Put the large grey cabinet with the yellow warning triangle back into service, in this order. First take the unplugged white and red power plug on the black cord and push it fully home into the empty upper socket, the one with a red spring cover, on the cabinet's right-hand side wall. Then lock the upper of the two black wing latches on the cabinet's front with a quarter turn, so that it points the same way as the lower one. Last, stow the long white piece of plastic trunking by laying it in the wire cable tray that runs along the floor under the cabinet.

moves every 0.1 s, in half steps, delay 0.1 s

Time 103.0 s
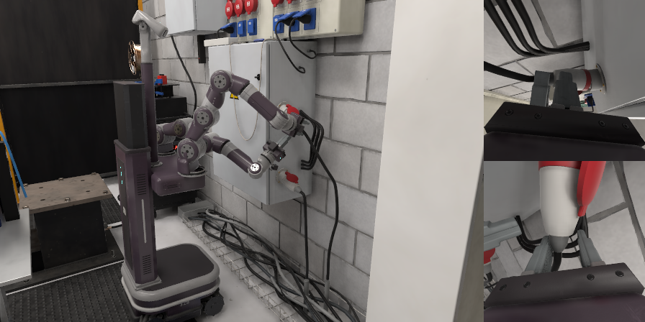C516 R566580643557530577546411501044e468523606 L550588647569441542431463563000e449597654

hold
hold
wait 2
L486500506
hold
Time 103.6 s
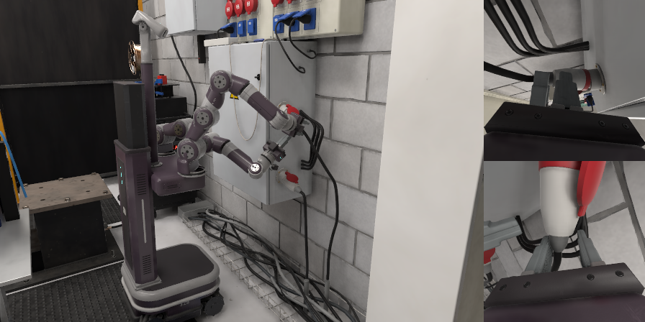C516 R566580643557530577546411501044e468523606 L550588647569441542431463563000e450597654

L486498506
hold
hold
hold
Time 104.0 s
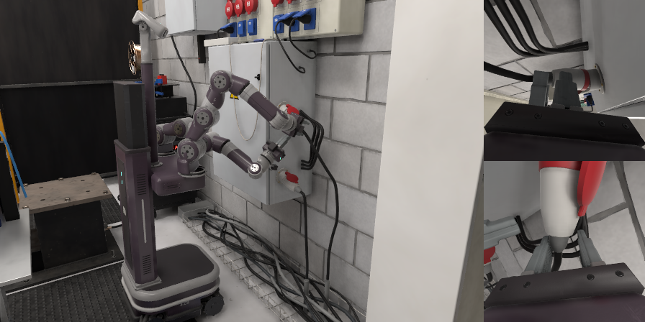C516 R566580643557530576546411501045e468523606 L550588648569441542431463563000e449597654

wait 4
R494498496500500500460
R494498496500500500460
R494498496500500500460
R494492498500500498490
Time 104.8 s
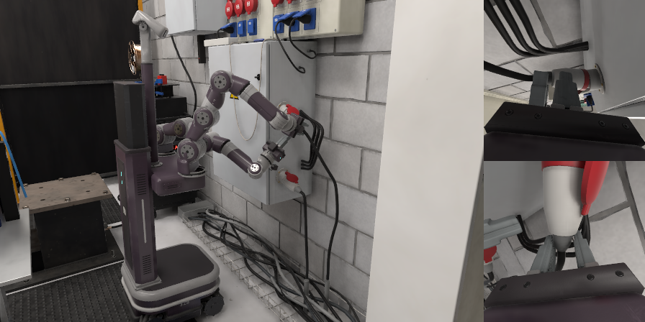C516 R566581643557531576546411501031e468524606 L550589648569441542431463563000e449597654

R494492496500500498490
R492492498500500498490
hold
R492492498
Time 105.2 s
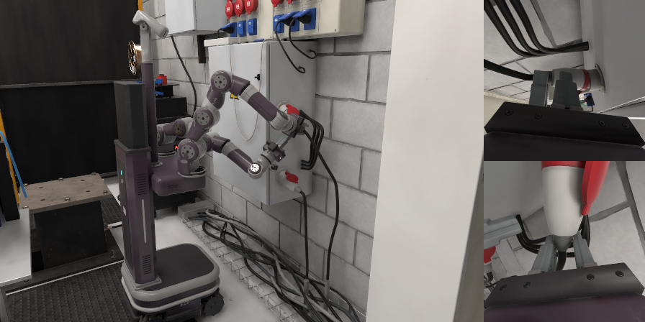C516 R566581643557531576546411502031e468523606 L550588647569441541431463563000e449596654

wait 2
R492486496498498498500
R494480496494498494500
R492474496492500492500
R490472496492500492500
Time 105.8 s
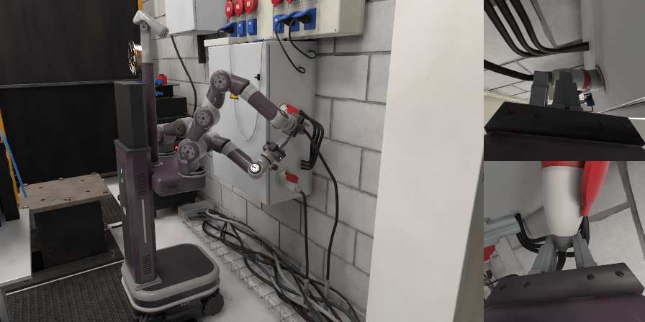C516 R566580643557533575545411505031e467523607 L550589648569441542431463563000e449596654

R490468494492500492500
R490468494494498492500
R490470494498498492500
hold
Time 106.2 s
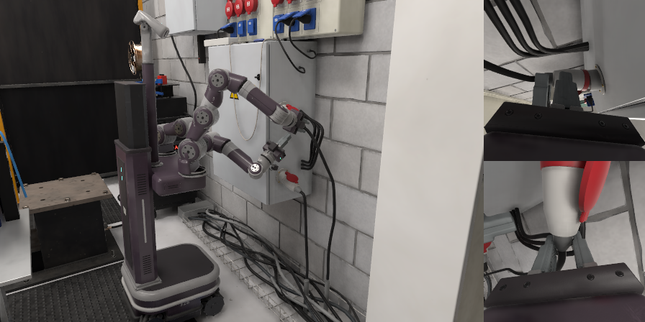C516 R567578643558537572542410512031e464522608 L550589648569441542431463563000e449596654

hold
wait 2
L498484514
L510470524
Re550520505 L514464528498498500500e538532526
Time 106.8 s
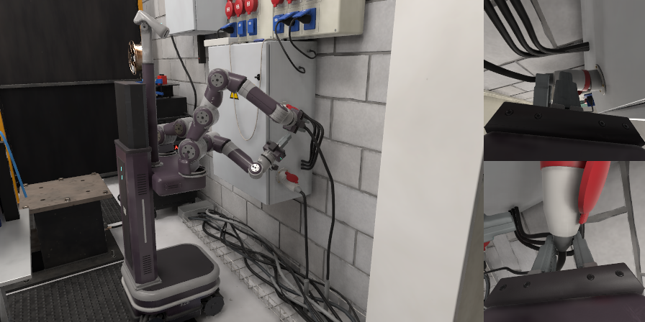C516 R567578643558537572542410512031e464521608 L552587649569441542431463562000e451596655

Re552520507 L510464524e540526524
R488478494504500496500 L500472518e534520524
L490478516e526520524
Le520530522
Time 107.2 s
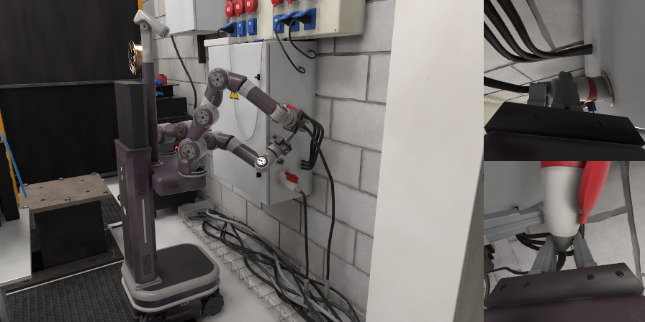C516 R567578643558537572542410512031e464521608 L558581652569441543430464562000e454592656

L478492510
hold
hold
R488476494502498494500 L478490508
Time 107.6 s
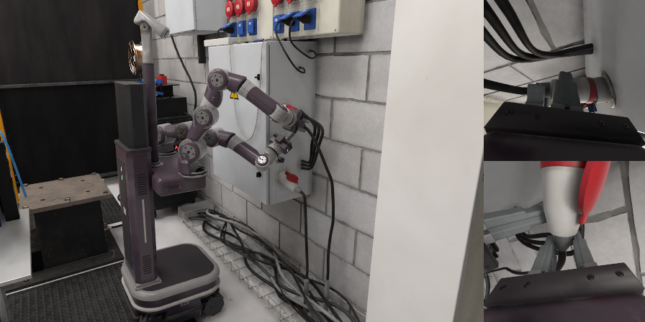C516 R567577643558537572542410512031e464522608 L558581652569442543431463562000e454590656

R488472492500498494500 L478486506
R488470492498500492500 L478484506
R488468492498500492500 L478480506
R488468492498498492500 L478478508
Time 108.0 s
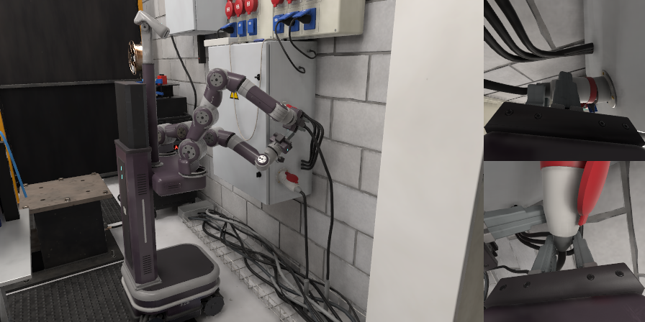C516 R567576642559538571540410515031e462521608 L558580652569442543431463562000e454590655

R486468494500498492500 L478478508e522540522
R486470494 L478478508
R482462490
hold
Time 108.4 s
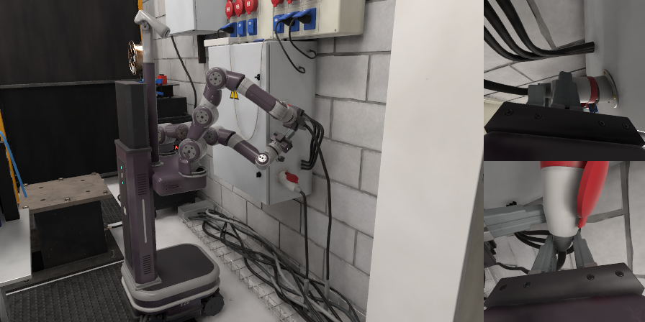C516 R567575642560539570539409518031e461520609 L559579652569442543431463562000e454588655

hold
R484468494
R484466494504498494500
R484464494 L476482510
R482462494502498494500 L478480510
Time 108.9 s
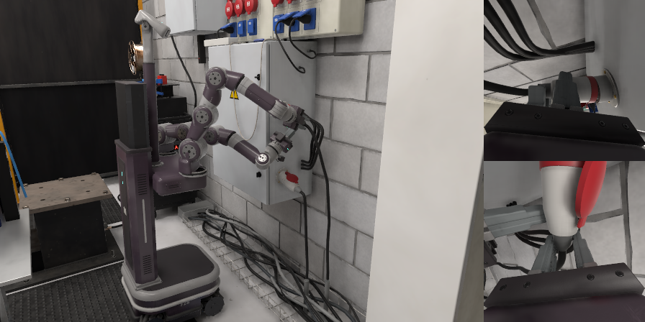C516 R567575642560540570539410518031e461520609 L559579651569442543431463562000e454587655

R482460496500498492500 L478478510
R482458496 L476478510
R480458496500498492500 L474476510
R480456496 L474474510
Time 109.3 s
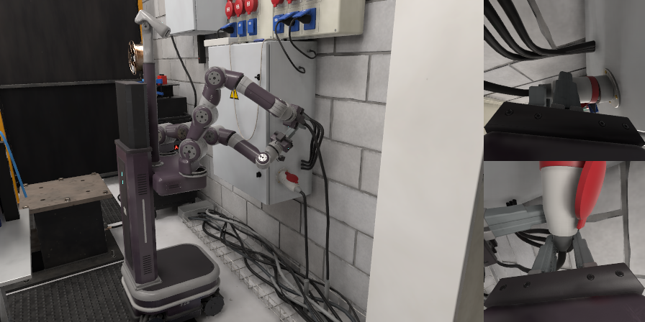C516 R567574642560541569538410520031e459519609 L559579651569442543431463562000e454587655

R480456498502498492500
R480482498500500498500 L470490508500502500500
hold
hold
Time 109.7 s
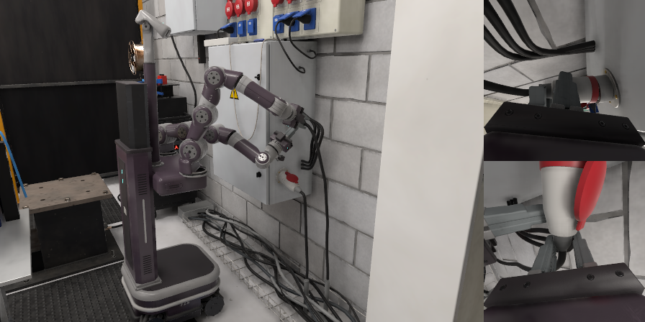C516 R566575642560543567540411522032e459519610 L558579651571444542432462563000e454584655

hold
hold
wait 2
R484470496500498492500
R482470494498502492500
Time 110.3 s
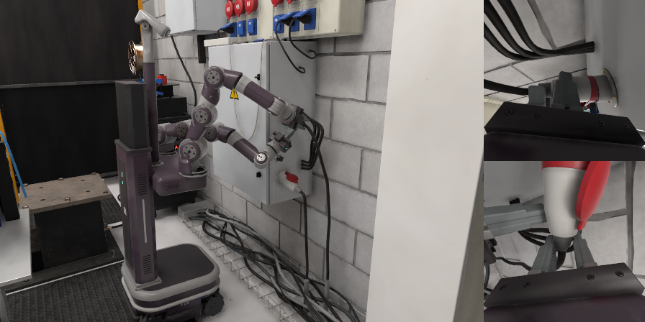C516 R566575642560544567540411522031e459519610 L558579651571444542432462563000e454584655

R478470494498502492500
R476468494498502492500
R476468494496502492500
R476468494496502492500
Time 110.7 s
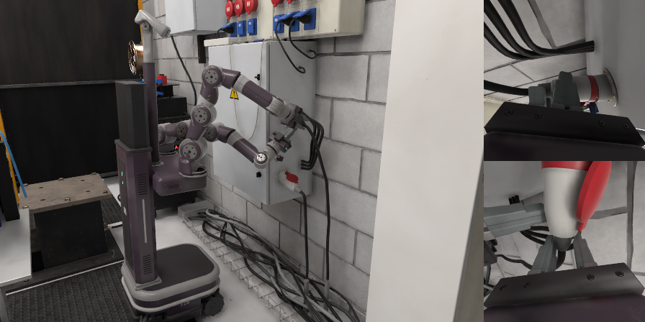C516 R566575641564545562541412522031e455518611 L557579651571443542432462563000e454584655

R474468496498500494500
R474468496498500494500
R474468496498498492500
L482486510
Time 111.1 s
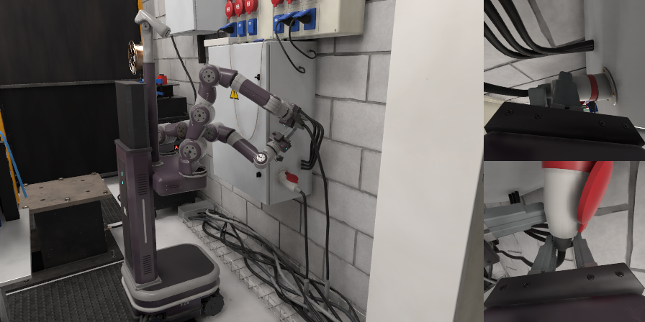C516 R565575641566547558542412523032e453517611 L557579651570443542432462563000e453584655

hold
hold
R476466498
R476464498498494492500
R476462498 L482484508
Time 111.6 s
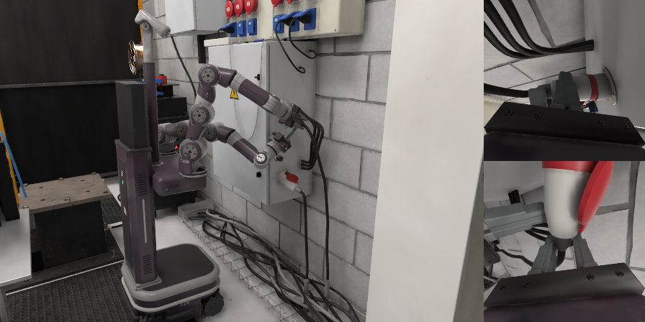C516 R565575641567547557542412523032e453517611 L557579651570443542432463563000e453584655

R476462498498494492500
R476460498498496490500
R476460496498496490500 L480486508
R476458496498494490500 L480486508
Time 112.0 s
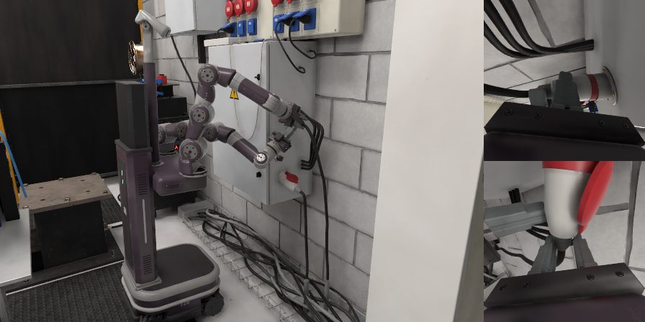C516 R565574641568548555542413525032e452517612 L557579651570443543432463563000e453583655

R476458496498494490500 L480484508
R476456498498496490500
R476456498 L480484508
hold
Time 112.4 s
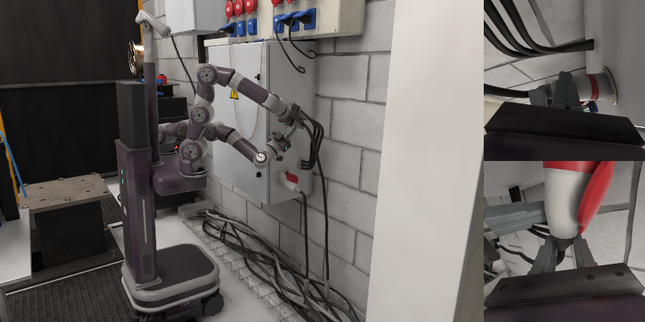C516 R565574640568550554542413527032e451517612 L557578651570443543432462563000e453583655

R480482498500500498500 L474492506
hold
L476488506500500498500
hold
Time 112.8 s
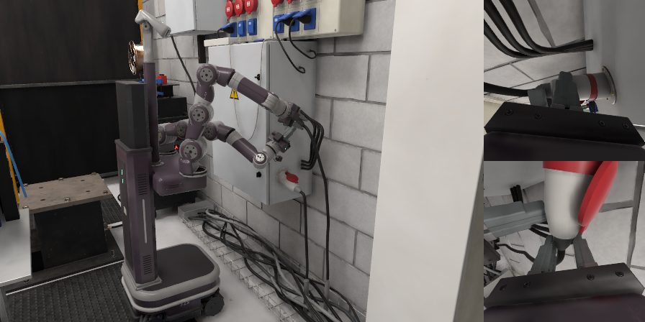C516 R564575640568551552545414526032e451517612 L556579651571444542432462563000e453582655

hold
hold
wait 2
R480470498500496492500
R480470496500496490500
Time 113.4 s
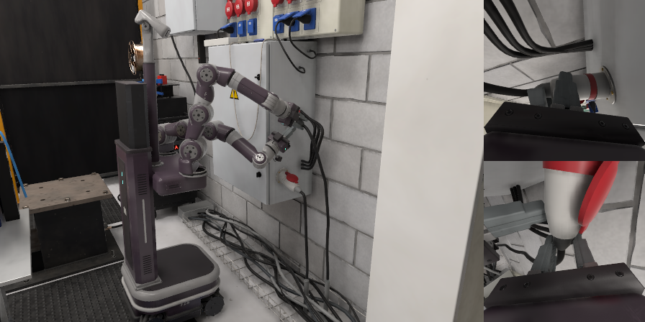C516 R565575640568551553544414526032e451517612 L556579651571444543432462563000e453582655

R480468498500496488500
R480468498500498488500
R482466498500498486500
hold
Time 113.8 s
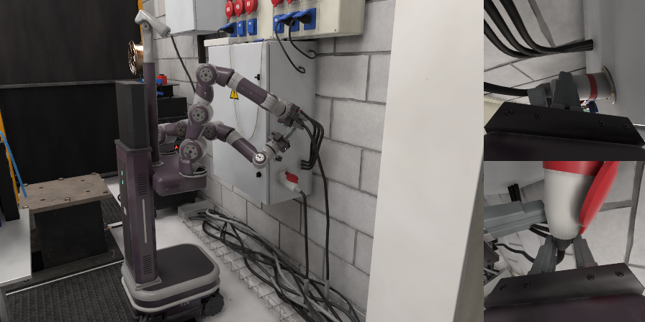C516 R565575640570549551542413525032e450517612 L556579651571444543432462563000e453582655

R480466498502496486500
R480464498502498484500
hold
hold
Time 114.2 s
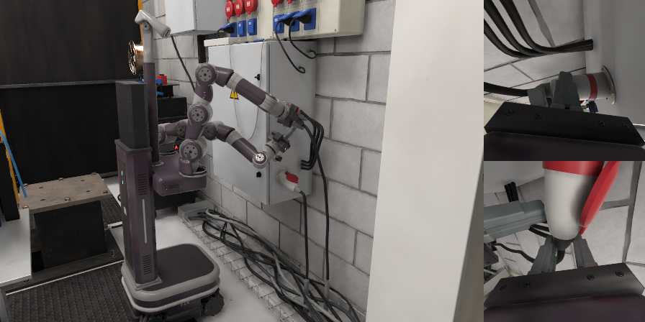C516 R564575640572547550541412524032e449516612 L556579651571444543432462563000e453582655

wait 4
R482464498500494488500
R482462498500494486500
hold
R482462498500496486500
R482462498500496484500
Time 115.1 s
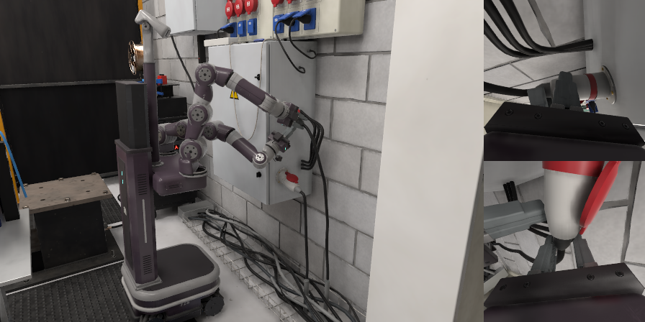C516 R565574640573547550540412525032e449516613 L556579651571444543432462563000e453582655

R482460500
R482460500
R482460500500494486500
hold
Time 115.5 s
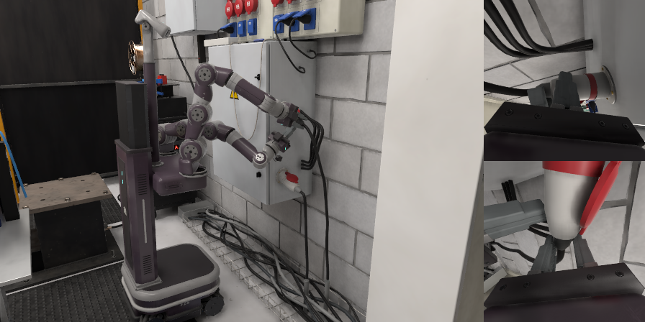C516 R565574640573546550539411525032e449516613 L556579651571444543432462563000e453582655

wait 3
R482460500
R482458500500496484500
R482456500
R482454500
R480454500500494484500
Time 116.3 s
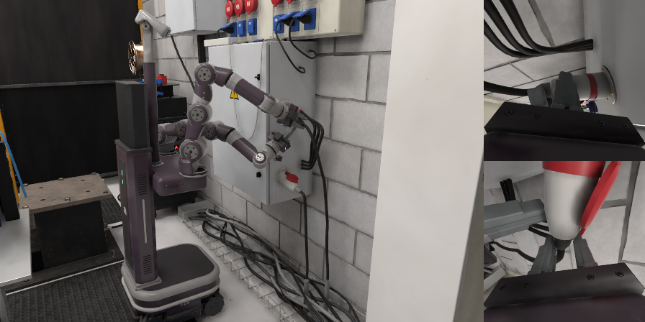C516 R565574640574546549538411525032e448516613 L556579651571444543432462563000e453582655

R480452500
R480452500500494484500
hold
R480452502500494484500
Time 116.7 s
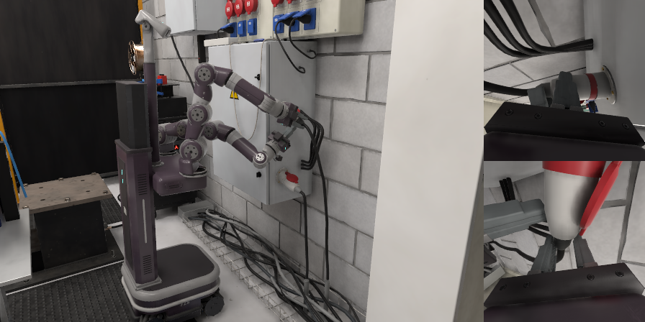C516 R565574640575546548538411526032e448516613 L556579651571444543432462563000e453581655

hold
R482482498500500498500 L476492506500500500500
hold
hold
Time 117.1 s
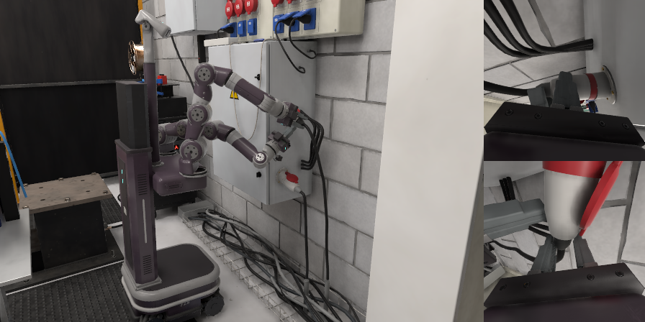C516 R565575640574548547541412525032e448516613 L556579651572445542433461563000e452580655

L482488506
hold
hold
L482494508
L480498508
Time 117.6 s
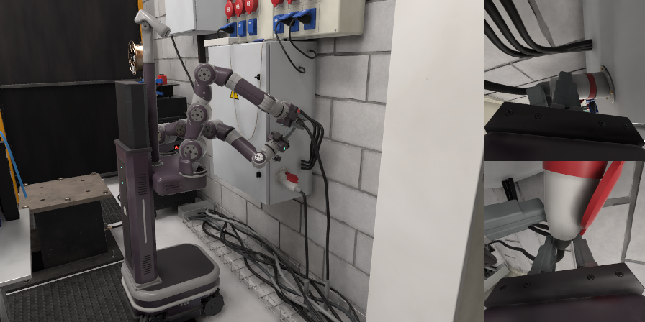C516 R565575640574548547541412525032e449516613 L556579651572444542433462563000e453581655

L478504510
L478510510
L482518510
L484522508
